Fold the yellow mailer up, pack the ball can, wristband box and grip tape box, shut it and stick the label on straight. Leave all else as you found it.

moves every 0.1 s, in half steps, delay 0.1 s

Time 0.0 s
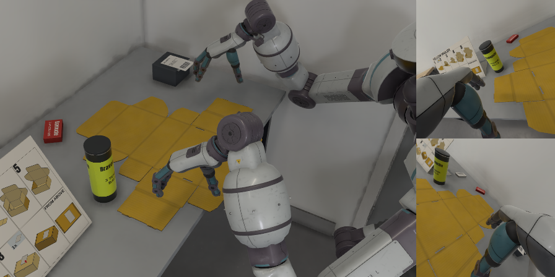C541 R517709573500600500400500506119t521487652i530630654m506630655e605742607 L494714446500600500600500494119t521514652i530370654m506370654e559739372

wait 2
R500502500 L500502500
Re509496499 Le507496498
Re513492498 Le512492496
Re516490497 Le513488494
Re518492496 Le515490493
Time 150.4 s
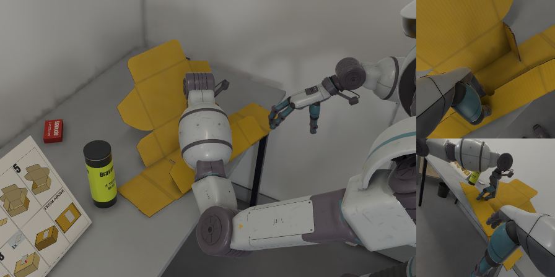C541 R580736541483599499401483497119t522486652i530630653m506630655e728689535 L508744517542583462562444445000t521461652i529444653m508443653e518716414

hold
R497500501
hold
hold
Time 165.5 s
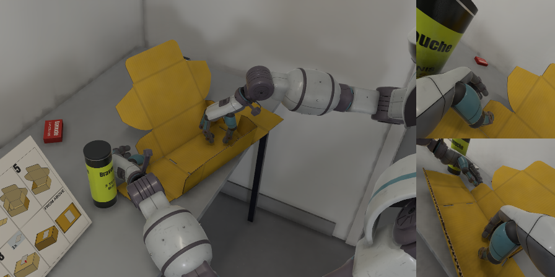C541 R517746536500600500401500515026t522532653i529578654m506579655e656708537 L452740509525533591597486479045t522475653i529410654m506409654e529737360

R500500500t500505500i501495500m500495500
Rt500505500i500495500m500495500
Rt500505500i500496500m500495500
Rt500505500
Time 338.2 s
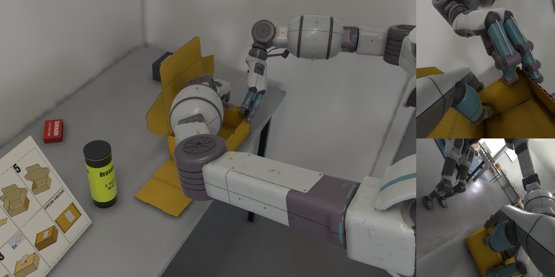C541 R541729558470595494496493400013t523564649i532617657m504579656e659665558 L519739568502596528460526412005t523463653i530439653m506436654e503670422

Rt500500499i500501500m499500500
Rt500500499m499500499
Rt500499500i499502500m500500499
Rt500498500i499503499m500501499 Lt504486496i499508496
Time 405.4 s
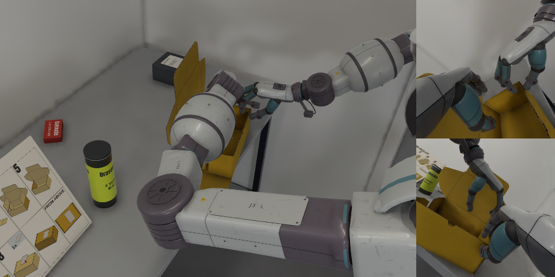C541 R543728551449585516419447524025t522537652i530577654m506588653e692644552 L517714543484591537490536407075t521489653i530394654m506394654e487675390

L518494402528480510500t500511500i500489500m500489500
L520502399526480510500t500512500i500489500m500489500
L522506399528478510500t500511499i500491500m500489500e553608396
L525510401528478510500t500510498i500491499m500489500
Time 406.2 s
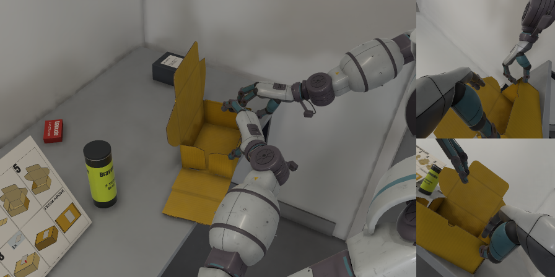C541 R543728551449585516419447524025t522537652i530577654m506588653e692644552 L525713501457566562508571430119t521513652i530371653m506370655e507719344

L524546411528478512500e616572397
L526554416528478512500
L525562420528478512500e614544414
L522570423528478512500
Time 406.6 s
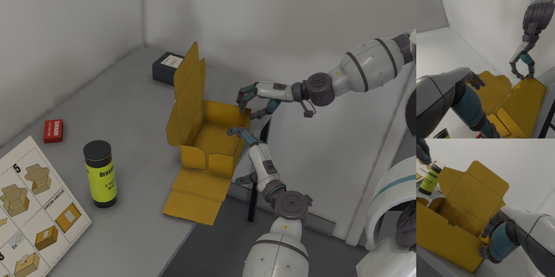C541 R543728551449585516419447524025t522537652i530577654m506588653e692644552 L530720481444549566512584447119t521514652i530371653m506369654e530734322

L518576428528478510500e580518444
L518582434528478510500
L512586443528478512500e550516486
L507592451526478510500
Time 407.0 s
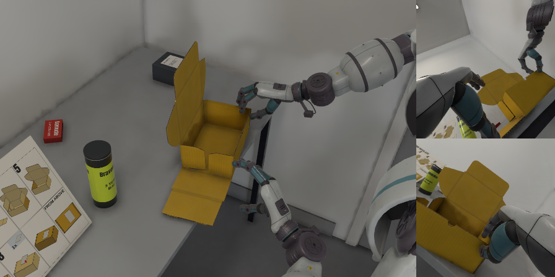C541 R543728551449585516419447524025t522537652i530577654m506588654e692644552 L533734465430531565512594468119t521514652i530371653m506369654e547738309

L502596458526478510500
L498598463524478509500
L493604472519484507500
L485608482513488505500e521522542
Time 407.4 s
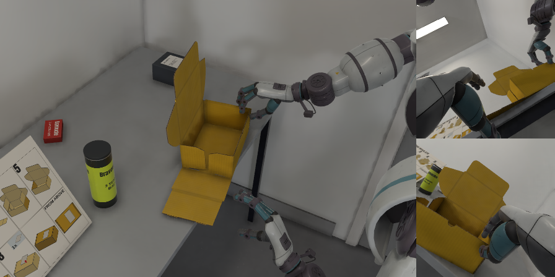C541 R543728551449585516419447524025t522537652i530577654m506588654e692644552 L533752454420513558508599490119t521514652i530371653m506369654e556742311

L477608492506492502500
L470600500
L457580508
L441558515499498497500
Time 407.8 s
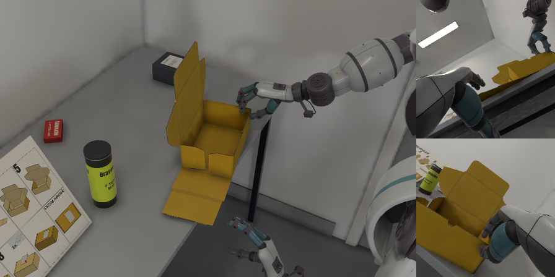C541 R543728551449585516419447524025t522537652i530577654m506588654e692644552 L529773451417506555505600497119t521514652i530371653m506369654e559746319

L422532523
L416512527
L442502519
L480502508
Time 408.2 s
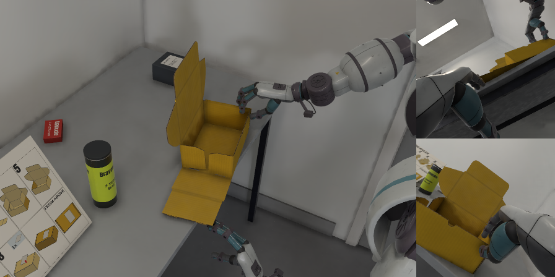C541 R543728551449585516419447524025t522537652i530577654m506588653e692644552 L513780456416506554506600497119t521514652i530371653m506369654e554746327

hold
hold
hold
hold
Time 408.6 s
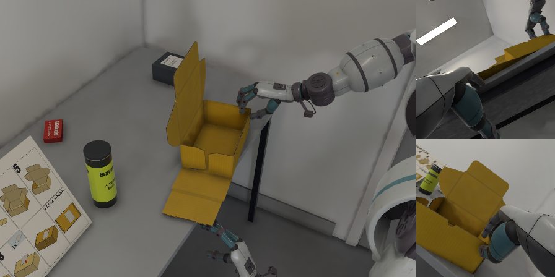C541 R543728551449585516419447524025t522537652i530577654m506588654e692644552 L511780456416507554506600497119t521514652i530371653m506369654e553746328

L499474502500502500500
L497444501500504500500
L495430502500508500500
L496432505500512500500
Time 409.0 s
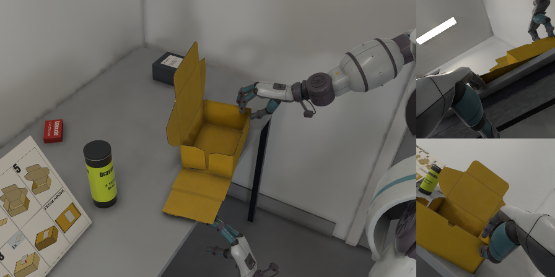C541 R543728551449585516419447524025t522537652i530577654m506588653e692644552 L511772456417508556507600496119t521514652i530371653m506370654e551745324

L494432511499514502500
L493434514500516500500
L494434517497518497500
L497436520492520493500i500499500e454466468
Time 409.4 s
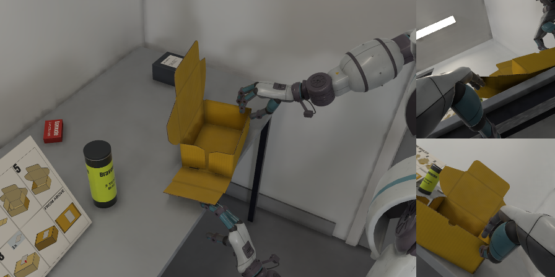C541 R543728552449585516419447524025t522537652i530577654m505588653e692644552 L510758459424508564507600495119t521514652i530371654m506370655e545740317

L496440522489520490500i500498500
L496444524488518487500
L497448525486518486500
L497450525486516486500i500498499
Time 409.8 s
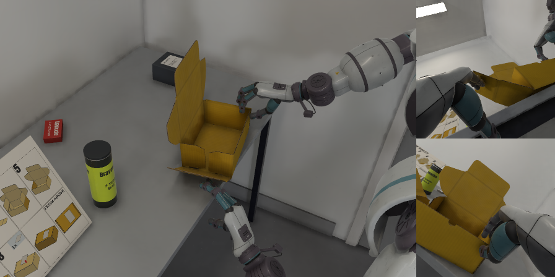C541 R543728552449585516419447524025t522537652i530577654m505588653e692644552 L510745464434520572514598485119t521514652i530372654m506370654e537733311

L490456526484516486500
L487458531483514488500
L485460535483514488500i500494498e463476503
L487464536481514487500
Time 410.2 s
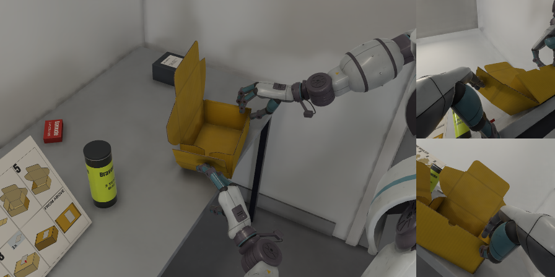C541 R543728551449585516419447524025t522537652i530577654m506588654e692644552 L509736470444535575521594472119t521514652i529374655m506370654e531729308

L486464538481512487500i501493498
L488466538481512487500
L489468541481512487500
L490470545479512488500
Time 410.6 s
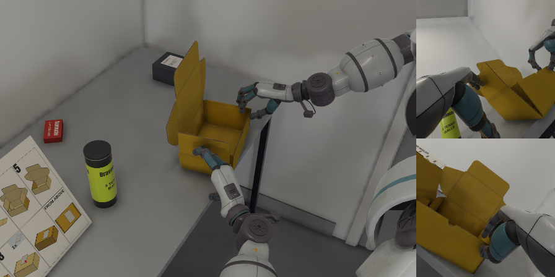C541 R543728551449585516419447524025t522537652i530577654m506588654e692644552 L507729477455550574526587457119t521514652i530369653m506369654e522724311

L493472549479512488500i500498499e424450545
L494474545481512489500
L496486528488508493500i500498499
hold
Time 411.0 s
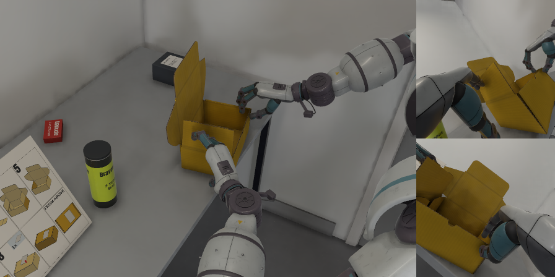C541 R543728551449585516419447524025t522537652i530577654m506588653e692644552 L507724486465563569528578444119t521514652i530371654m506369654e508715320

L499502502499500497500
L497500501
hold
hold
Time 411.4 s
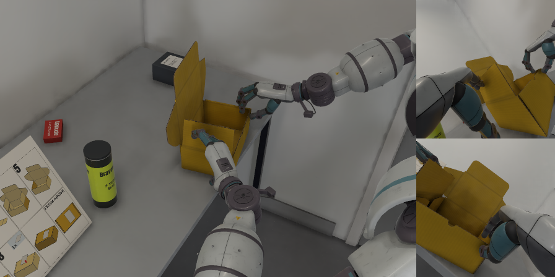C541 R543728551449585516419447524025t522537652i530577654m506588654e692644552 L507723486466564569529577443119t521514652i530372654m506369654e506713321

Li501495498
hold
hold
Li501494498
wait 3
L499490519496504499500t500492502i500504502m500503500
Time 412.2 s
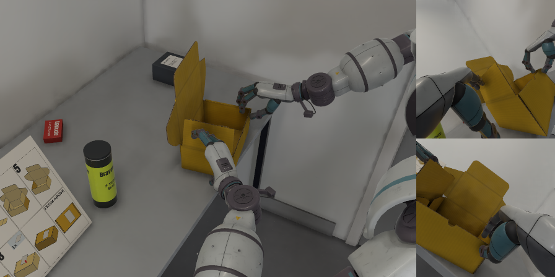C541 R543728551449585516419447524025t522537652i530577654m506588654e692644552 L507724486466564569529577443119t521514652i530367652m506369654e506713321

L502478535492508497500t500488502i499509502m500507500
L499474542489512496500t500486501i499512502m500509500
L498478542485518495500t500487500i500509501m500510500
L498482542483520494500t500490500i500508500m500511500
